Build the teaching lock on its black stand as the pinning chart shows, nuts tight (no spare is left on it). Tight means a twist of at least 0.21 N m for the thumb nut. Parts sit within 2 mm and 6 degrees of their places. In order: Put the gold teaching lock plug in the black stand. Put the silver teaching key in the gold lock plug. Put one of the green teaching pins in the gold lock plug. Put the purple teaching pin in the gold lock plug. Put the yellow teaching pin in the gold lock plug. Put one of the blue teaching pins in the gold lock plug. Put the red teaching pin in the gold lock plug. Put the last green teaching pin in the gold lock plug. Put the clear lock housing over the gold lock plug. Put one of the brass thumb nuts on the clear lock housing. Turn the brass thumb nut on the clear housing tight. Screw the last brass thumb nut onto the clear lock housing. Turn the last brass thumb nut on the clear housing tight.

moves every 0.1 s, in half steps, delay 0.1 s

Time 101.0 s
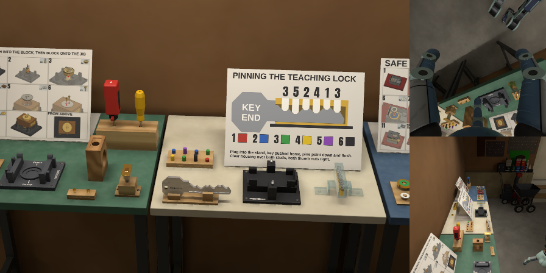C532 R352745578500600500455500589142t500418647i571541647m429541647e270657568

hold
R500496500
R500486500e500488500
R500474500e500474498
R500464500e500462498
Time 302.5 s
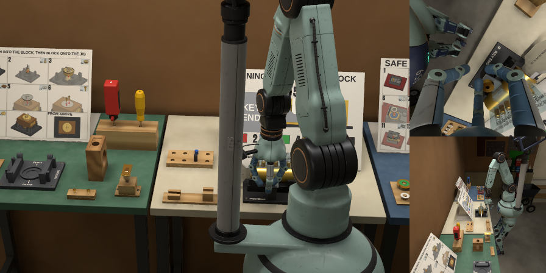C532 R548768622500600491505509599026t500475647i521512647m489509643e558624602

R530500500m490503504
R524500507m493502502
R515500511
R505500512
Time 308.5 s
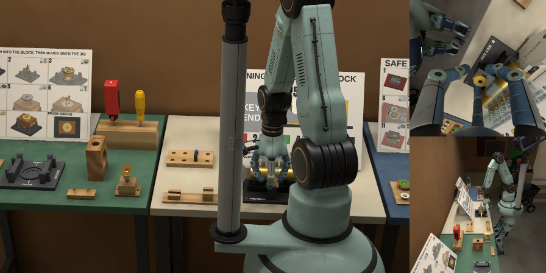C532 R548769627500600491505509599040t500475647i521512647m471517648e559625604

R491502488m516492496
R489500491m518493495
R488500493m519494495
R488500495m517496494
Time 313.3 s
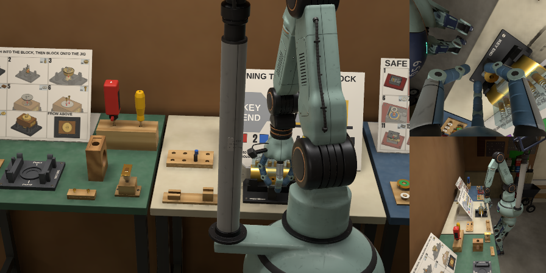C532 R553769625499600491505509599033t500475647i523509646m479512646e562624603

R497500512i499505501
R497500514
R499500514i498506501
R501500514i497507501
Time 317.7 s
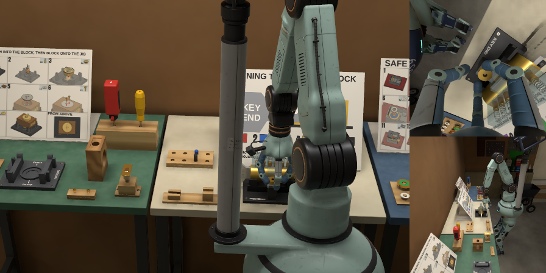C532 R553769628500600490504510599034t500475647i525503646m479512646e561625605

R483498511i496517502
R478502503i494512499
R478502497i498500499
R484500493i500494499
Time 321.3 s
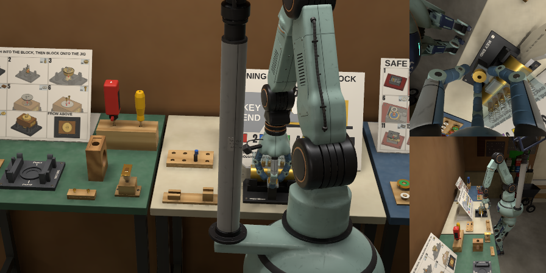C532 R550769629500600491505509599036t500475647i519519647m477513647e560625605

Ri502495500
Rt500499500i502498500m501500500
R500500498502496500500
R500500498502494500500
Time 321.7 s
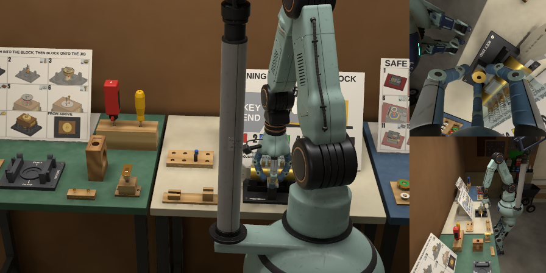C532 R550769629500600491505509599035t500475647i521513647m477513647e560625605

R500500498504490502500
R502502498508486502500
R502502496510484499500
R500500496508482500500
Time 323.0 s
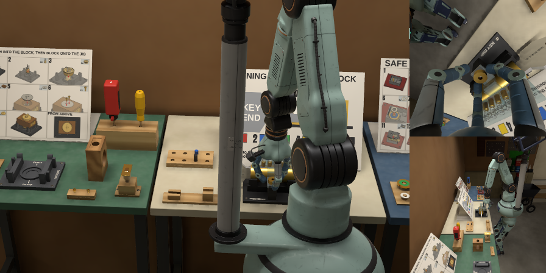C532 R551769628500600500486500599035t500475647i521512647m477513647e560624603

Rt500505500i496498500
Rt500505500i496498500
Rt500505500i496498500
Rt500505500i495497500
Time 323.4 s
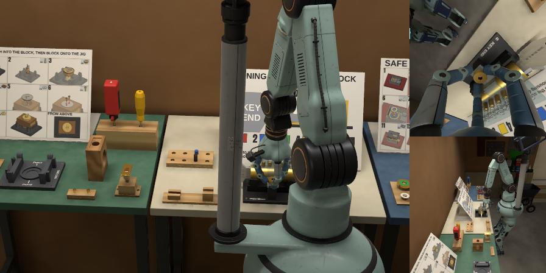C532 R551769628500600500486500599028t500482647i517510647m476513647e560624603

Rt500505500i500500499
Rt500505500i500500499
Rt500505500
Rt500505500
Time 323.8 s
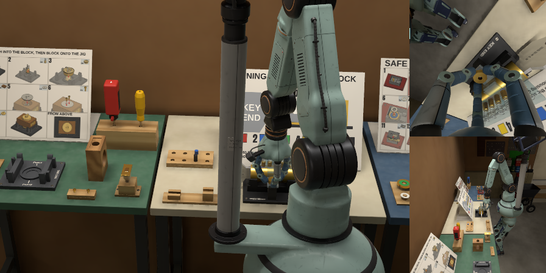C532 R550769628500600500486500599024t500488647i517510647m476513647e559624603

Rt500504498i493496497m506497498
R500500500t500508495i487492494m512493495
Rt500510494i484491492m515492494
Rt500512493i483490491m516491493
Rt500513492i481490489m518491491
hold
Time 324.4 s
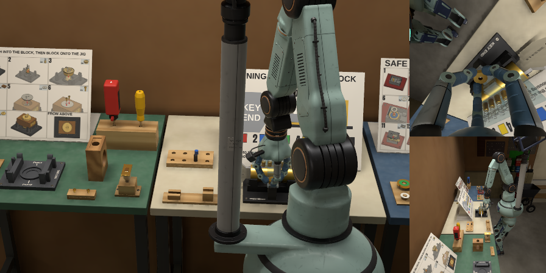C532 R550769628500600500486500599019t500490646i515508646m478512646e559624603

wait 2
R500498500500504500500
R500498500500512500500
R498498500500520500500
R498498500500526500500
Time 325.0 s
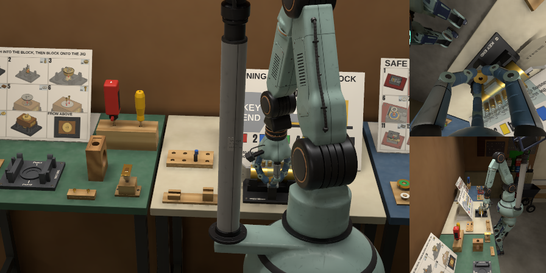C532 R550770628500600500490500600019t500490645i516508646m478512646e559624603

R498498500500526500500
R496498500500526500500i480493489m517491492
R496498500500528500500t500513493i479493489m518490492
R496498502500528500500t500514492i477492487m520488490
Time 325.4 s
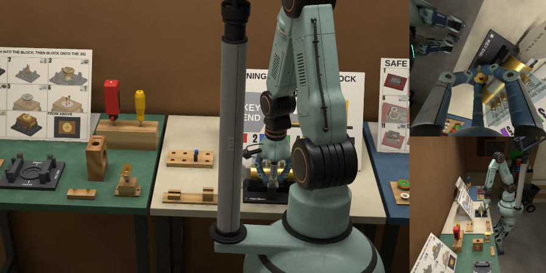C532 R550770628500600500510500600018t500491645i516506646m479513645e559624603

R496498502500524500500t500516490i474491484m522486487
R496498502500520500500t500517489i473492483m523484486
R498498502500516500500t500517490
R498498502502510502500i473494483m522484486
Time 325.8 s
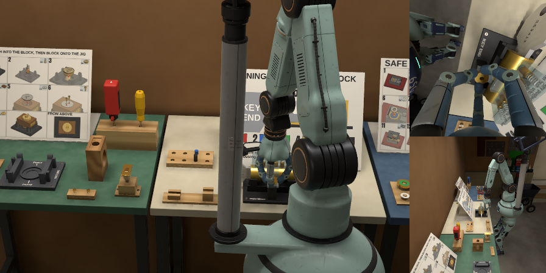C532 R550770628500600500528500596016t500492645i516505645m481513645e559624603

hold
R498498502500502500500
Ri472495484m521484487
hold
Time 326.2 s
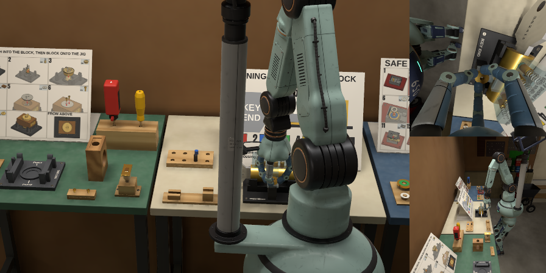C532 R550770628500600500532500595016t500492645i516505645m481513645e559624603

Rt501515491i471496484m521484487
hold
hold
hold
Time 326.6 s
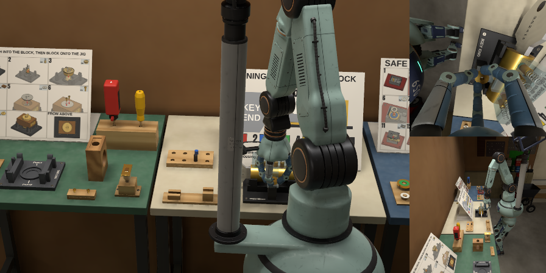C532 R550770628500600500532500595015t500492645i515505645m480511645e559624603

hold
Rt501515491i471496483
hold
hold
hold
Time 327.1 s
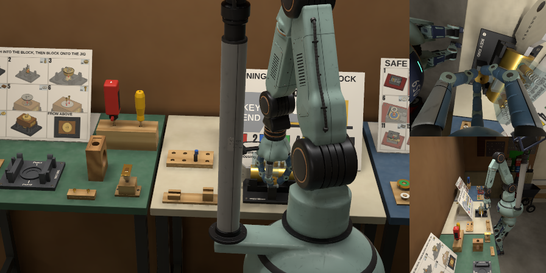C532 R550770628500600500532500595015t500492645i515506645m480510645e559624603

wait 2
Rt501514491i470496482m523487486
Rt501514491
Rt501514491i470497483
Rt501514492
Rt501515491i468495481m524486485
Rt501523483i460489468m535481473
Rt501525482i459488466m536480471
Rt502525482i458488465
Rt502524483m536482472
R500496504500504500500t502523484
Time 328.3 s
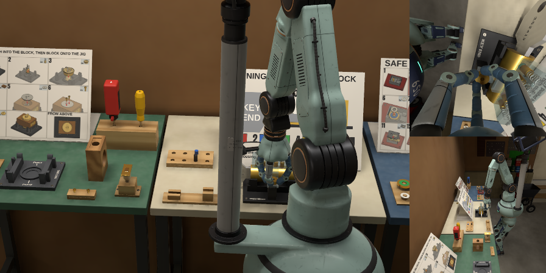C532 R550770628500600500532500595013t500494644i515506645m480509644e559624603

R500496504500510500500t502523484i458487465m537482472
R500498504500514500500t502523483m537482471
R498496504502516500500t502523483i458488464
R498496504502514500500t502523484
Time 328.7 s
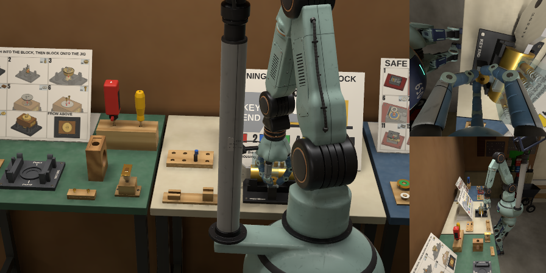C532 R549770628500600500539500592014t500494644i515506645m480509644e559624603

R500498504500512500500t502522484
R500498504500508500500t502522484
R500496504500506500500t502522484i458489465
Rt502522485
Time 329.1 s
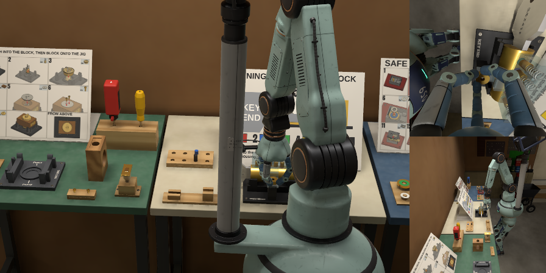C532 R549770628500600500545500589013t500494644i515505645m480510644e559624603

Rt502522485
Rt502522485
Rt502521485
Rt502521485
Rt502521485m537481470
Rt502521485
Rt502521485
Rt502521485
Rt502521486i457490465
Rt502521486
Rt502520486
Rt502520486i457491465
Rt502520486
Rt502520486
Rt502520486
Rt503520487m538481470
Rt503520487
Rt503520487
Rt503519487
R500498504500498500500t503515491i460495471m532484478
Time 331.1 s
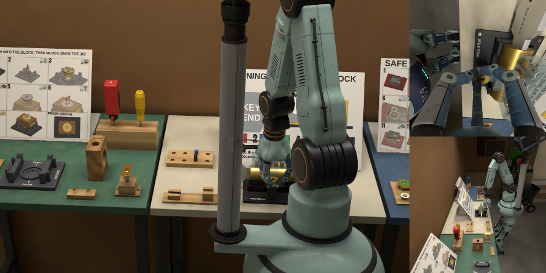C532 R549770628500600500546500589014t500494644i515506645m480510644e559624603

R500498504500492500500t503510494i466498479m526488484
R502498504502484500500t502505497i474500486m520493490
R502498502502474500500t502501499i482501492m515498494
R502498502500476500500t501500500i486501494m512501496
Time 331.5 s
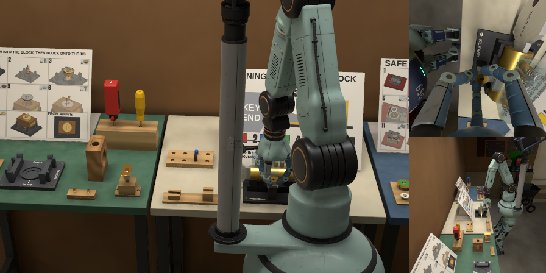C532 R549770628500600500537500593015t500492645i515507645m479509645e559624603

R502498502500486500500t501500500i488500495m510502497
Rt501499500i490500496m508503498
Rt501499500i491500497m507503499
Ri492500497m506504499
R502500504500496500500i496500498m503502499
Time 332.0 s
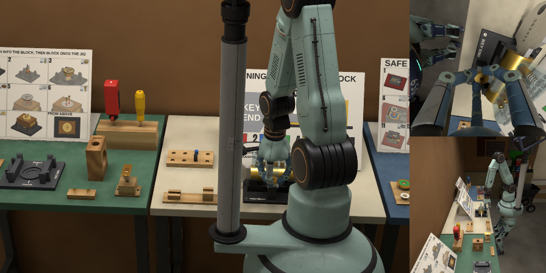C532 R550769628500600500529500596018t500490645i516508646m479509645e559624603

R502500504500488500500t500501500i499500500m501500500
R502500502500478500500t500499500i501501500m499501500
R502500502500468500500t500496500i503503500m497502500
R504502502500460500500t500487500i506505500m494505500
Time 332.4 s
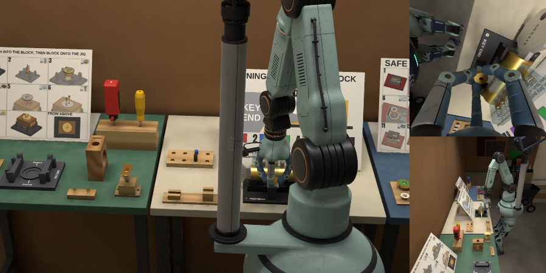C532 R550769628500600500518500598021t500489646i517508646m477509645e559624603

R504502500500460500500t500485500i507506500m493508500
R502500500500466500500t500489501i503503501m495506501
R502500500500474500500m501502501
R500500500500484500500m505498501
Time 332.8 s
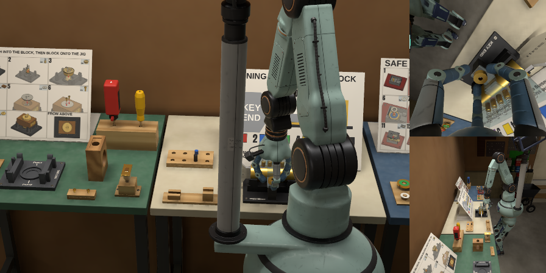C532 R550770628500600500491500600041t500475646i523513646m471516646e559624603

R500500500500490500500m507496500
Rm505497500
R500500500500498500500
hold
